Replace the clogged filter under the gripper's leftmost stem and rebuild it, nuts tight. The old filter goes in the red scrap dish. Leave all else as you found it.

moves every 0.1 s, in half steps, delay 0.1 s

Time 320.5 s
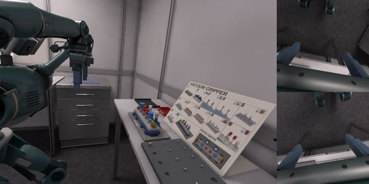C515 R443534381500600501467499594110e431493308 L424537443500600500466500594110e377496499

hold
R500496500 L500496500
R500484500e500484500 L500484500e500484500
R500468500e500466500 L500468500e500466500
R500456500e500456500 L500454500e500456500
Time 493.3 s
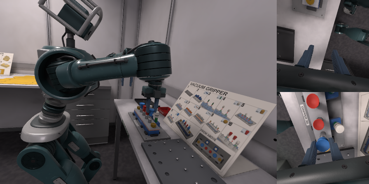C515 R525565406500600500595500531031e510503332 L484547472500600500405500469046e448507535

R500520500
R500520500
R500520500
R500520500
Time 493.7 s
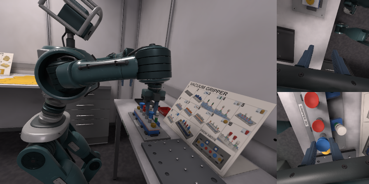C515 R525568406500600500595500531031e511504332 L484547472500600500405500469046e448507535

R500524500
R500524500
R500520500
R500512500
R500504500
R500496500
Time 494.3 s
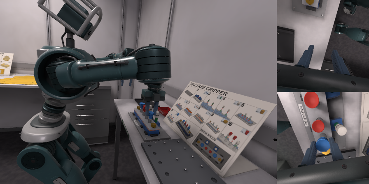C515 R525568406500600500595499531032e511505332 L484547472500600500405500469046e448507535

R500494500
hold
hold
R500500500
hold
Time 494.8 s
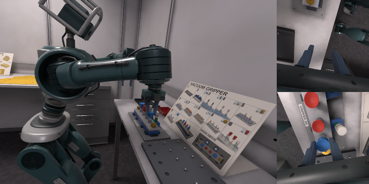C515 R525568406500600500595500531032e511505332 L484547472500600500405500469046e448507535

hold
hold
R500500500500500500514
hold
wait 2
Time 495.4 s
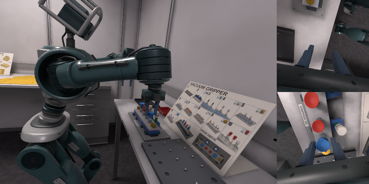C515 R525568406500600500595500531046e511505332 L484547472500600500405500469046e448507535

R500490500
R500466500
R500440493
R499422481
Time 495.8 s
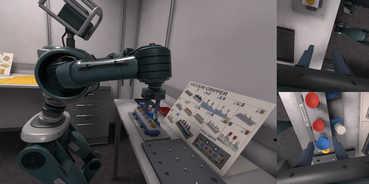C515 R525564406500600500595500531046e510502331 L484547472500600500405500469046e448507535

R496424459
R493440430
R488462406
R488480394e442512413
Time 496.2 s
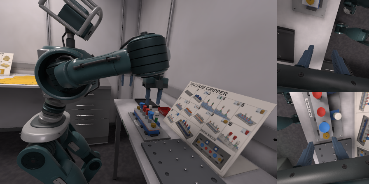C515 R524549394500600501595499531046e502500319 L484547472500600500405500469046e448507535

R488492391
R488500391
R489502400
R491502421
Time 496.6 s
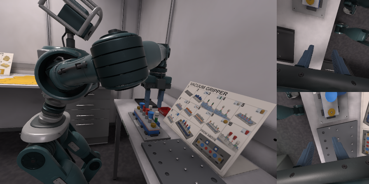C515 R521547371500600501595500531046e488507302 L484547472500600500405500469046e448507535

R494500449
R497500478
hold
R502502499
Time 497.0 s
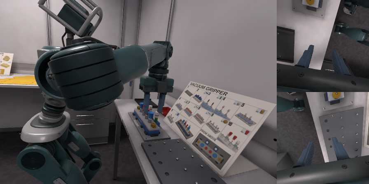C515 R520547362500600501595500531046e484510298 L484547472500600500405500469046e448507535

hold
hold
hold
hold
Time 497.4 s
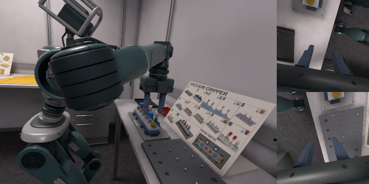C515 R520548362500600500595500531046e484510298 L484547472500600500405500469046e448507535

hold
hold
hold
hold
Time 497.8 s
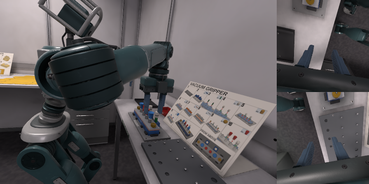C515 R520548362500600500595500531046e484510298 L484547472500600500405500469046e448507535

hold
hold
hold
hold
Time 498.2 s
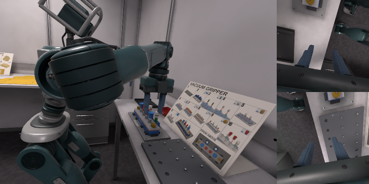C515 R520548362500600500595500531046e484510298 L484547472500600500405500469046e448507535

done
